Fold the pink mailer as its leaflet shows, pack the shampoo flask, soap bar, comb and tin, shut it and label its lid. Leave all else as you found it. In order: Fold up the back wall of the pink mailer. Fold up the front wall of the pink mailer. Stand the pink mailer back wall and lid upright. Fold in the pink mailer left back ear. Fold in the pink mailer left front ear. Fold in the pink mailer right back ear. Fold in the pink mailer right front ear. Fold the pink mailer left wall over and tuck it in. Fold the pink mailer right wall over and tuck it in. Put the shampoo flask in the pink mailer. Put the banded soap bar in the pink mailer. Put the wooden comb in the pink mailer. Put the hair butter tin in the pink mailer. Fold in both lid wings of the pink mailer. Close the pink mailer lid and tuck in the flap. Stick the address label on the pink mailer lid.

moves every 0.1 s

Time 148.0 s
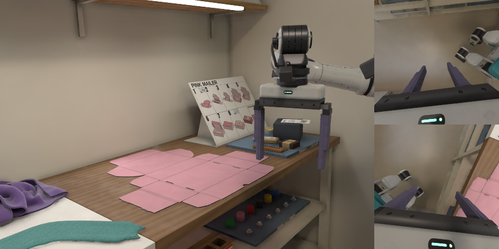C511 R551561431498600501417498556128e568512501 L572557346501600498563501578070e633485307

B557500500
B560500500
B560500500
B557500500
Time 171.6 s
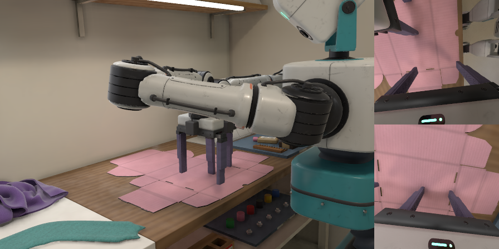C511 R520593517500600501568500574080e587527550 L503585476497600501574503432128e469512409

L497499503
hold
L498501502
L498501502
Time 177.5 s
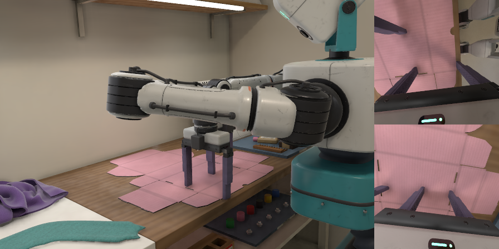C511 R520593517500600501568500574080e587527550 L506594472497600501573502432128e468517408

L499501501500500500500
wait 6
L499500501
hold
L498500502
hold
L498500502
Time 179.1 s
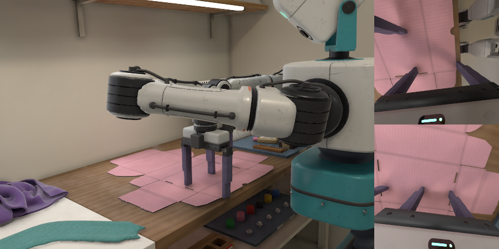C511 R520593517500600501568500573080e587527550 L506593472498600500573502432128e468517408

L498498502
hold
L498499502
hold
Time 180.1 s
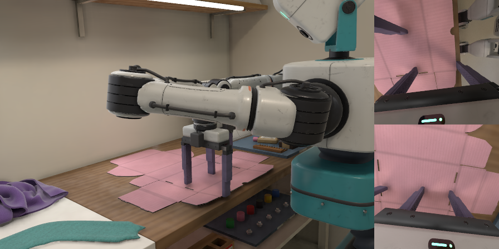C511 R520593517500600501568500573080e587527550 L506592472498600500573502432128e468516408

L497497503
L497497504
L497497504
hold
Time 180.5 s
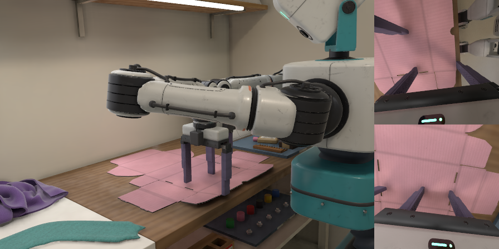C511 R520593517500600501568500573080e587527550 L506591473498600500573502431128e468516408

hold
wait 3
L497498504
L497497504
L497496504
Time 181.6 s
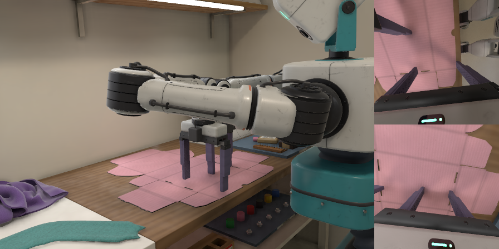C511 R520593517500600501568500573080e587527550 L505589474497600501573502432128e469515408

hold
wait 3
B496500500
B484500500
R503512498 B469500500
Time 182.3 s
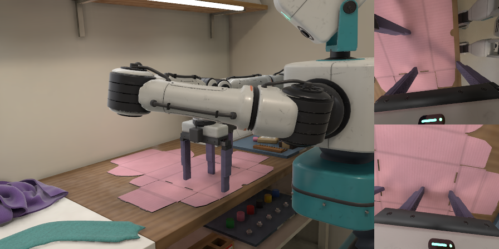C511 R521593516499600501568500573080e589527548 L506589472498600500573502432128e471515406

B456500500
B449500500
B449500500
B455500500
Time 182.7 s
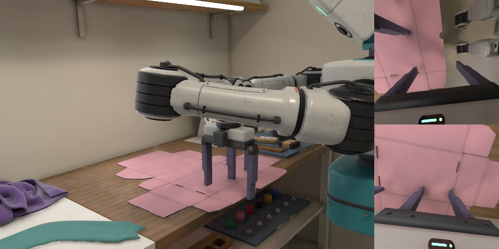C511 R537593501498600502568500574080e605527534 L522589458497600501573502432128e486515392

R505512496498500498500 B467500500
B483500500
R503512498
hold
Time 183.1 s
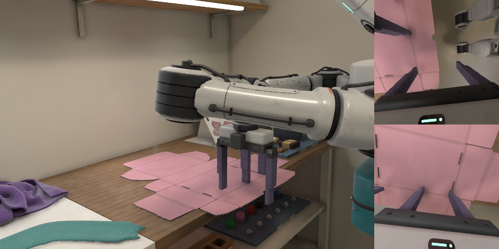C511 R544593494499600501568500574080e612527528 L529589451497600501573503432128e493515386

hold
hold
hold
R499501501
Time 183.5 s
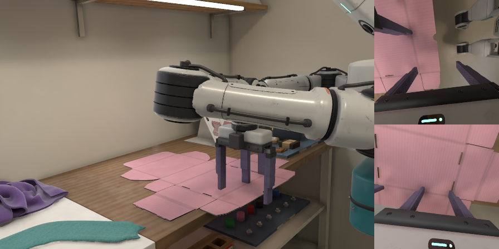C511 R544593494500600501568500574080e611527528 L529589451497600501573503432128e493515386

R499500501500500500500
hold
R501499499
R501498499
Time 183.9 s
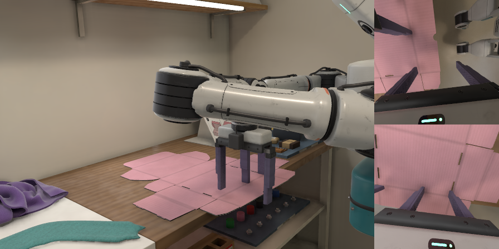C511 R544593494500600501568500574080e611527528 L529589452497600501573502432128e493515386

hold
R502500499
R503500498
R503500497
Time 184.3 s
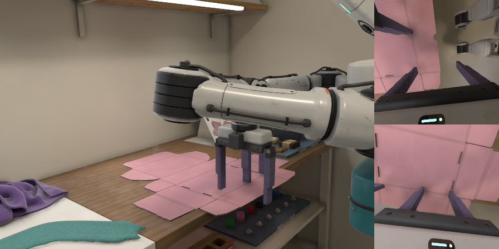C511 R545593494500600501568500574080e612527528 L529589452497600501573502432128e493515386

R502500496
R502501497500499500500
R503501497
R503500498
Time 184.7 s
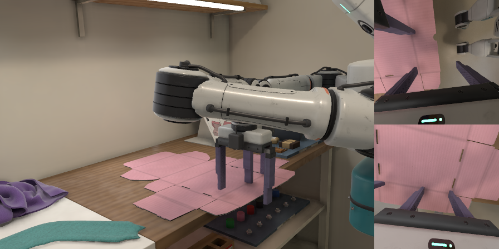C511 R546593492500600501567500574080e612527528 L529589452497600501573502432128e493515386

R503500498
R503500497
R502500497
R502500497
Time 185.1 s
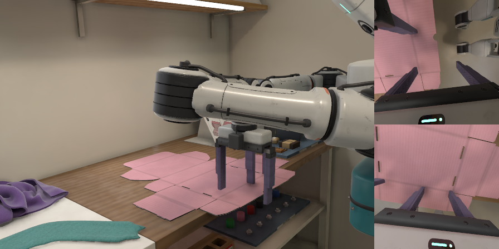C511 R547593491500600501567500574080e612527529 L529589452497600501573502432128e493515386

R503501497
R503501498
R503500498500499500500
R503500498
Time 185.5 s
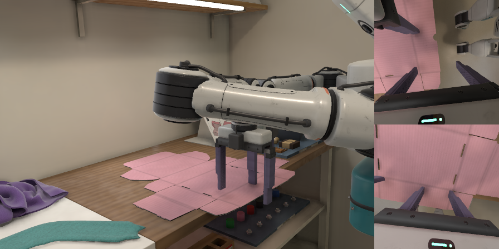C511 R549593490500600501567500575080e613527529 L529589452497600501573502432128e493515386

R503500498
R502500498
R501500498
hold
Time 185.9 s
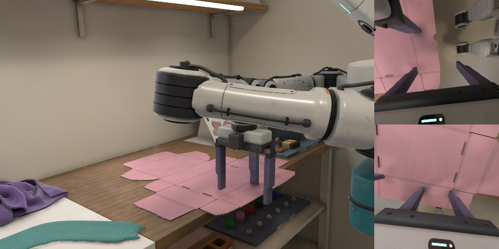C511 R549593489499600501566500575080e613527529 L529589452497600501573502432128e493515386

hold
hold
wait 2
R501500499 L493496501500500500491
R501500498500500500504 L485491503500501500474
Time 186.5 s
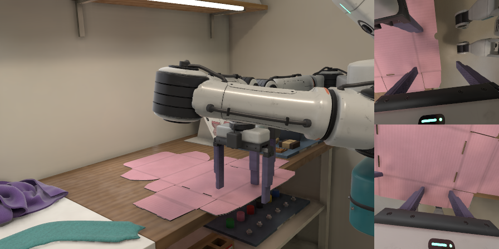C511 R550593489500600501566500575080e613527529 L527588452497600501573502432128e493515386

R501500497 L476486504
R502500496500501500500 L471484506500501499460
R502499496 L469486507501501498460
R502499496 L469489508504500497468
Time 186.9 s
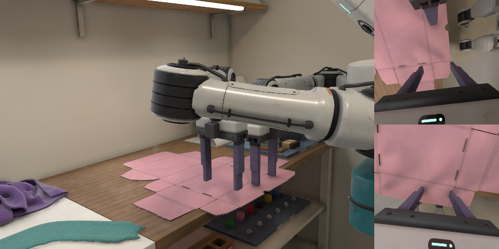C511 R550592487499600501567500574084e613527529 L514581455500600502572501430079e492514382

R502499496 L470494509508497496500
R502499496500501499500 L471498511511495494489
R502499496 L472500513512495492500e498510480
R502499496 L472502513512495492490
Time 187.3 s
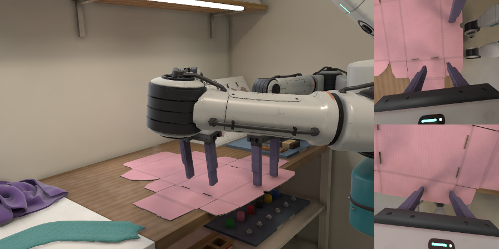C511 R551592486500600501568499574084e612527529 L503580459509598516576504435066e491518373

R502499496499501500500 L473503513512495492500
R502499496499501500505 L473503513512495492490
R502500496 L473503513513495492500
R502499496500501500503 L473503513513495492490
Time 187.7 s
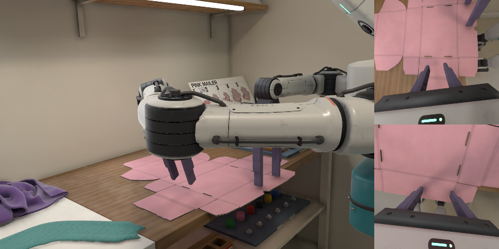C511 R552592484500600500569500573089e612527529 L489582466521591537582505443037e491524368

R502499496 L472503513512494492500
R502499496 L471503514512494493490e500511498
R502499496 L472503513513495493500
R502499496 L472503512513495492490
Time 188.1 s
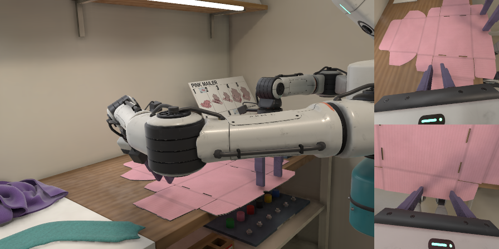C511 R553591482500600500569500572087e612527528 L477583471528579555587504450017e491530367

R502499496500501500500 L472502513512495492500
R502499496 L473501514512495492492
R502499496 L474502513512494492500
R502499496500501500505 L474503512512494493495
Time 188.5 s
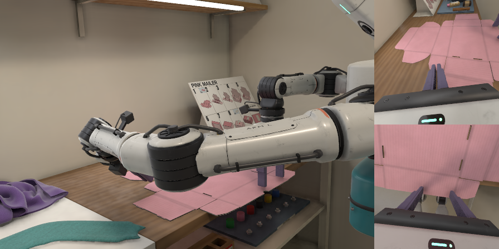C511 R554591480500600500570500572087e612527528 L465584477532564570591501458000e491538372

R501500496 L478503510510496494500
R501500498 L484502508507497496500
R501500499 L492501505503498498500
hold
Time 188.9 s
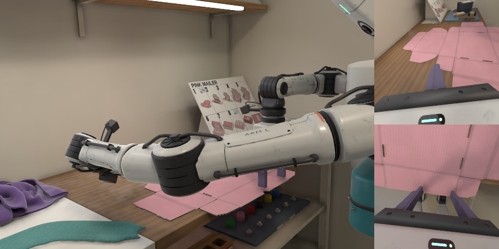C511 R554591479500600500570500571092e611527528 L459585480533556576592499461000e492543378

hold
hold
R500500500500500500503
hold
hold
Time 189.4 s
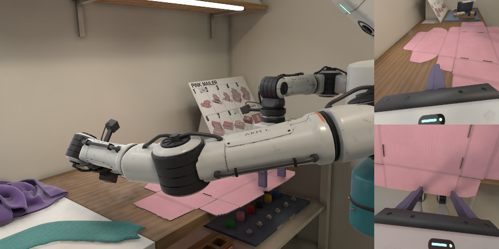C511 R554591479500600500570500571092e611527528 L459585480533556576592499461000e492542378

hold
R500500500500500500494
L500499500
hold
R500500500500500500504
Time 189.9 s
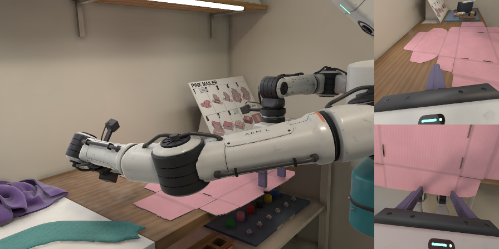C511 R554591479500600500570500571091e611527528 L459585480532556576592499461000e492542378

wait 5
B501500500
R502500498 B502500500
R503500497 B504500500
R505500496 B507500500
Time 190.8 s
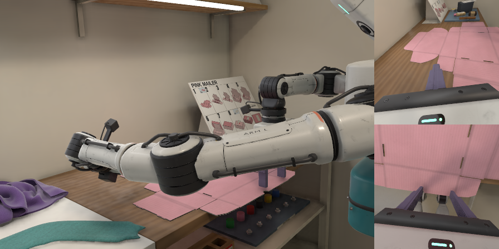C511 R555591479500600500570500571089e611527529 L458585481532556576592499461000e491542379

R506500495e500496500 B509500500
R507500493 B510500500
R509501491 B512500500
R511501491 B513500500
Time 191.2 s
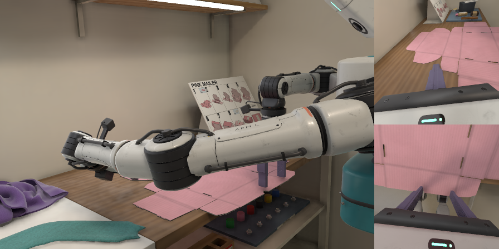C511 R555591479500600500570500571089e608526532 L455585484533556576592499461000e488541382

R510500491 B514500500
R511500490 B515500500
R511500490 B516500500
R511500490 B515500500
